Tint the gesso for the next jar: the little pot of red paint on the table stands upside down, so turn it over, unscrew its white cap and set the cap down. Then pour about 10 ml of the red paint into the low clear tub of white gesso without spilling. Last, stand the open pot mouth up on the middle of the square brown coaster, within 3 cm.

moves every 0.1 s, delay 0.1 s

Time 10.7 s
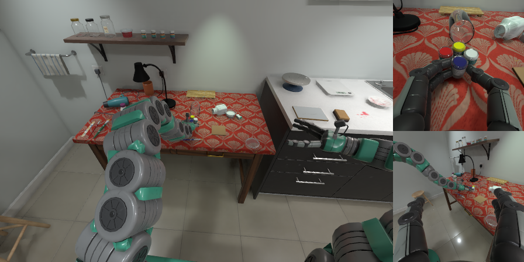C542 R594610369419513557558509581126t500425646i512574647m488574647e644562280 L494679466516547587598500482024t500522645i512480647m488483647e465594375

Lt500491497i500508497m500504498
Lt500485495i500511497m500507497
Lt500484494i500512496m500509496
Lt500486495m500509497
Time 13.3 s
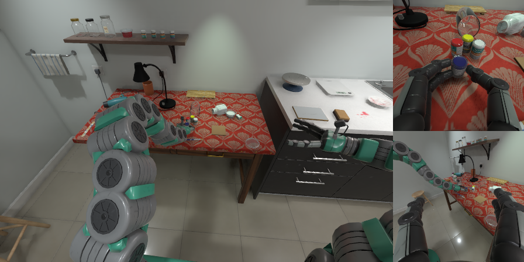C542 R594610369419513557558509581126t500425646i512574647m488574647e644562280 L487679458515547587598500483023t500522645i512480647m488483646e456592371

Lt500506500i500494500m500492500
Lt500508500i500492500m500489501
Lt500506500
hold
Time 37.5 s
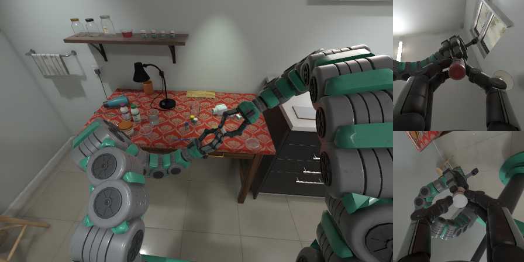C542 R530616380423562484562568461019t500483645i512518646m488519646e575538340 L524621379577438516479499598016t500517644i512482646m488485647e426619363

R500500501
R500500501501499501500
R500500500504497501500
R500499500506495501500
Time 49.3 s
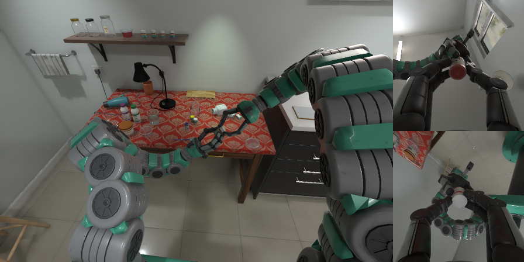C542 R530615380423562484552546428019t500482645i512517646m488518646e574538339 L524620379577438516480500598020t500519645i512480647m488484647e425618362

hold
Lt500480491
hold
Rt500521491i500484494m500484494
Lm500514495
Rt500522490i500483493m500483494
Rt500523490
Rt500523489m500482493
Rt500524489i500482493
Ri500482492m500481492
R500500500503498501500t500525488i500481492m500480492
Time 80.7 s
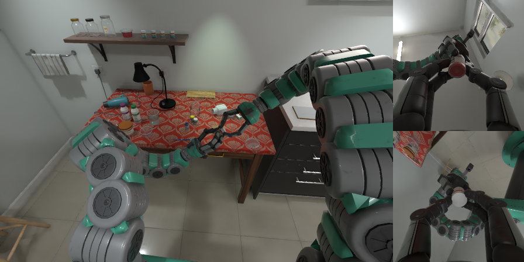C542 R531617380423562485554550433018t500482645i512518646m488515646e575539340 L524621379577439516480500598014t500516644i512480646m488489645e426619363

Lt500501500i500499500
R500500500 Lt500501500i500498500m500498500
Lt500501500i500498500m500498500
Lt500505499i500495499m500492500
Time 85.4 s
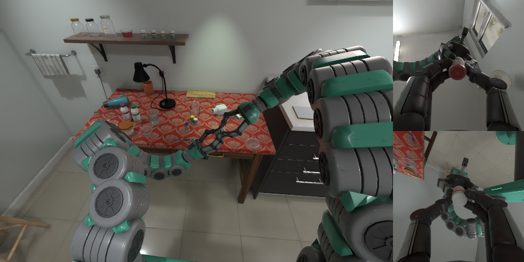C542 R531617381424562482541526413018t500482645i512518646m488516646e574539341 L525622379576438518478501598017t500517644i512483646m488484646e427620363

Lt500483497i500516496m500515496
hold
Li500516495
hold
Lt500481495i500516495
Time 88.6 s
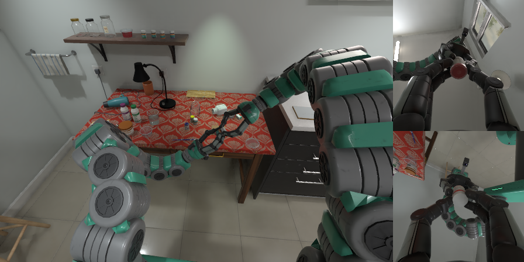C542 R531616381424562483541526413018t500483645i512519646m488517646e575539341 L525622379576438518478501598021t500521650i512482648m488483648e427621363

Lt500505499i500495500m500495500
Lt500509497i500490499m500490499
Li500491499m500486499
Lt500503498i500496499m500486499
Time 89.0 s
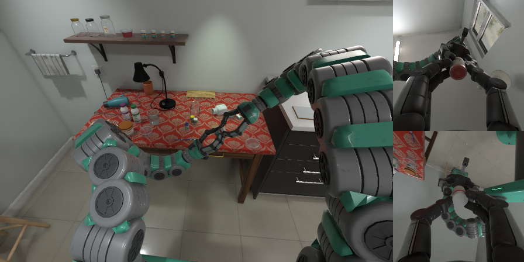C542 R531616381424562482541526413018t500483645i512519646m488517646e574539341 L525622379576438518478501598030t500526648i512478648m488480647e427621363

Lt500499499m500496500
Li500501500m500503501
Lt500498500m500506501
Li500501500
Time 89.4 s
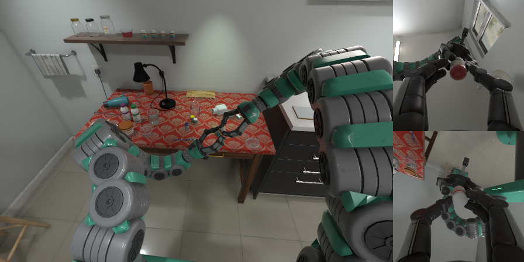C542 R531616381424562482541526413018t500483645i512519646m488517646e574539341 L525622379576438518478501598039t500528646i512473647m488470646e427621363

Lt500499500
hold
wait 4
R500500500502499501500 Lt500494500i500505500m500506500
R500500500503497501500 L499499501
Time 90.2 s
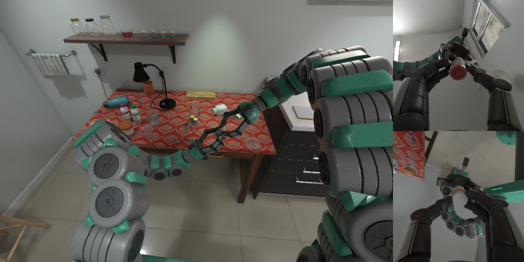C542 R531616381424562482541526413018t500483645i512519646m488517646e574539341 L525622379576438518478501598036t500527646i512474647m488474647e427621363

Lt500494500i500505500m500506500
R500500500501499500500 Lt500494500i500505500m500506500
Lt500494500i500505500m500501500
Lt500494500i500501500
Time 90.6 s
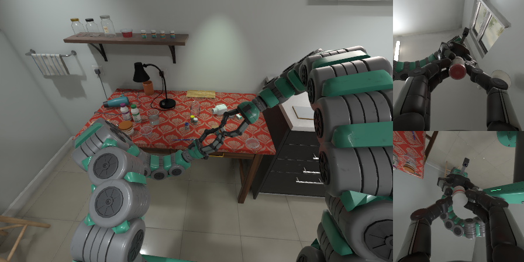C542 R531617381424562482543529415018t500483645i512519646m488516646e575540341 L524622380576438518478501598023t500520646i512479647m488480647e427620363

Lt500489496i500508497m500509497
Lt500480490i500517493m500517493
R500500500 Lt500480490i500518493m500518494
Lt500479490i500519493m500517494
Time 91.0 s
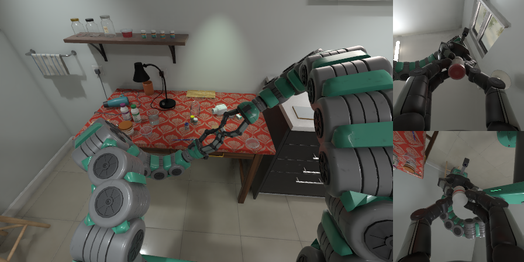C542 R531617381424562482543529415018t500483645i512519646m488516646e575540341 L525622380576438518478501598017t500516645i512481646m488483646e427620363

Lt500479490i500519493
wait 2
R502501500505497501500
R503503499508494502500e499502500
R502502499506495502500 Lt500478489i500520493m500517494
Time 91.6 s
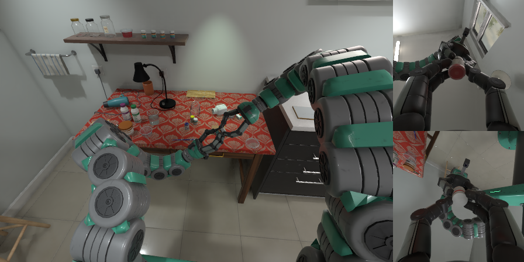C542 R531617381424562483545533417018t500483645i512519646m488516646e575539341 L525622380577438518478501598017t500516645i512481646m488483646e427620363

Lt500475487i500523491m500519492
R501501500501499500500 Lt500473485i500525490m500522491
Lt500472485
Li500525489
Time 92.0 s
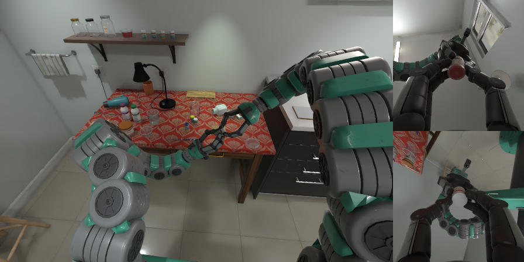C542 R531617380423562482548537420018t500482645i512519646m488516645e574540341 L525622380577438518478501598016t500516645i512481646m488484646e427620363

Lt500473485
R502501500
R502502500505496501500
R503503500508493501500
R503502500506495501500
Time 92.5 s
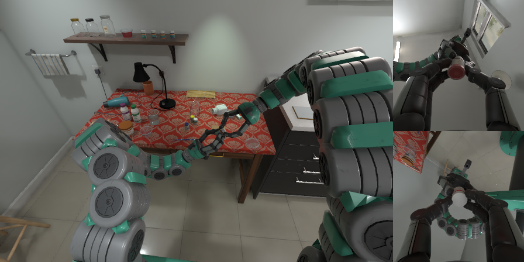C542 R531617380423562482550540423018t500482645i512519646m488515645e575540341 L525622380577438518478501598016t500516645i512481646m488484647e427620363

R502502500503498500500i500474488m500483493 L499499500
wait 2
R502501500
hold
R502501500503498500500 L499499500497503499500
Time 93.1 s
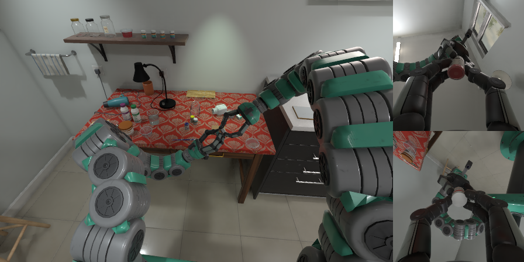C542 R531617380423562482552543426018t500482645i512518646m488515645e575540341 L525622380577438518478501597016t500515645i512481646m488484647e427620363

R502501498515488503500 L499499500485512496500e502499503
R502501497525479506500 L499499500475520493500
R502501498520483505500 L499500500480516494500i500527488m500520491
R501500499509493502500t500528486m500487495 L499500500491508497500t500474486i500530487m500512494
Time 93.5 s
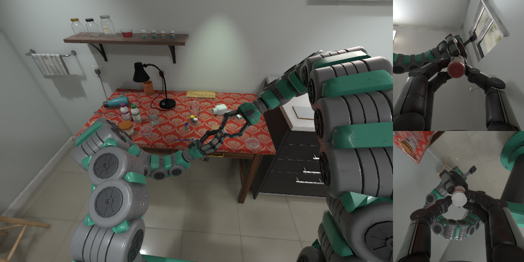C542 R532618380423562482559557443017t500482645i512519646m488513645e575540341 L525622380577438518492519598013t500515644i512479647m488490645e428620364

Ri500473487m500491496 Li500532486m500506497
L500501499499501500500i500533484m500497502
hold
hold
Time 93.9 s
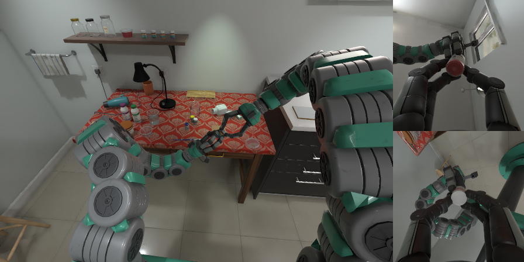C542 R532618379424562482562562452016t500482645i512519646m488511644e575539340 L525622380576438518499527596008t500512643i512478647m488498641e429619365

Rt500521490i500478491m500493497
Rt500507497i500492498m500497499
Rt500499500i500501500m500501500 Li500535483m500498501
Rt500499500m500501500
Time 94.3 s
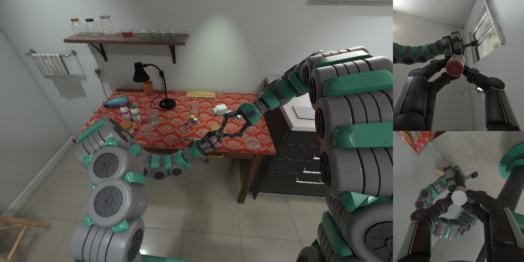C542 R532618379424562482562562452017t500482645i512520646m488512644e575539340 L525622380576438518499527596008t500512643i512477647m488497642e429619365

Rt500498500i500501500m500502500
Rt500498500i500501500m500502500 Lt500477488m500497502
Rt500494500i500505500m500508501
Rt500492500i500508500m500514501
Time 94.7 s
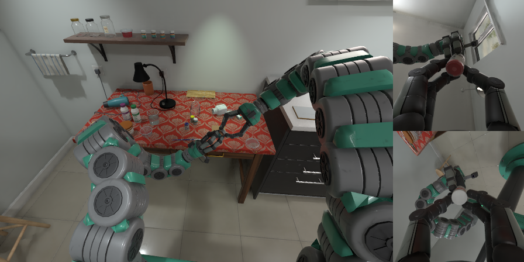C542 R532617379424562482562562452022t500479646i512523646m488514645e575539340 L525622380576438518499527596008t500512643i512478647m488497642e429619365

Ri500509500m500516502
Ri500503500m500510501 L500500500t500483492i500532485m500494502
Ri500499500m500503501 Lt500486494i500530486m500492503
Ri500497500
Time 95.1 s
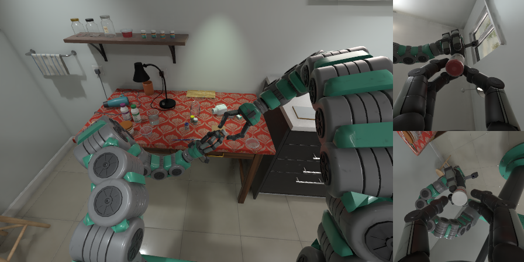C542 R532618380424562482562562452041t500472646i512531647m488528646e575540340 L525622380576438518499527596009t500512643i512477647m488495644e429619365

Ri500497500 Li500529487m500498501
Rm500499500 Lt500491497i500521492m500506497
Lt500492497i500519493m500505497
hold
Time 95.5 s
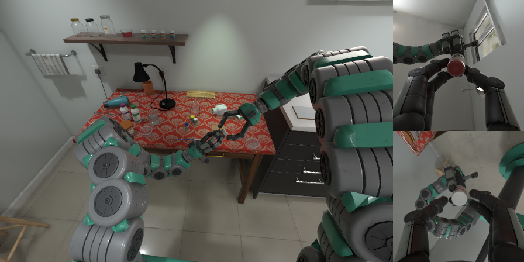C542 R532618379424562482562562452040t500471646i512528647m488528647e575540340 L525622380576438518499527596013t500514645i512478647m488490645e429619365

Lt500490496i500520492m500499500
hold
hold
R500501501514489504500
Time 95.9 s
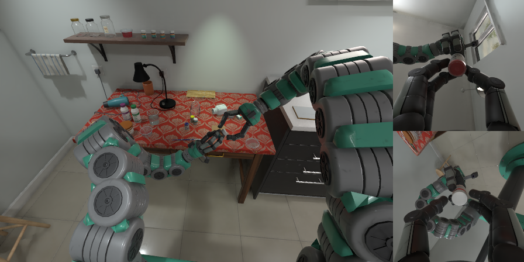C542 R532618379424562482562562452039t500471646i512527647m488528647e575540340 L525622380576438518499527596012t500515645i512479647m488492644e429619365

R501501501528477507500
R501502500534472508500
R501501500535472508500
R501501500535472508500
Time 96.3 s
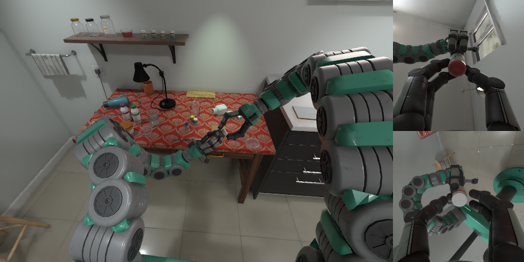C542 R532618380423562482564576491039t500471646i512527647m488528647e577540341 L525622380576438518499527596012t500515645i512479647m488492644e429619365

R500500500534472508500e500500500
R500500500534472508500
R500500500532474508500
R500500500521483505500
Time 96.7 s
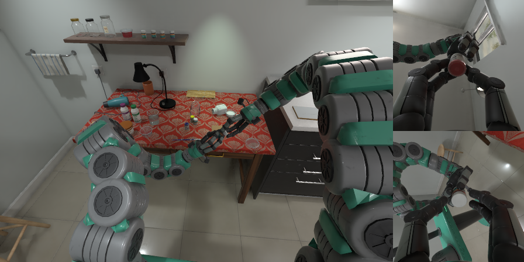C542 R532618380424562482546572553039t500471646i512527647m488528647e577540341 L525622380576438518499527596012t500515645i512479647m488492644e429619365

hold
hold
hold
Rt500505500i500495500m500495500
hold
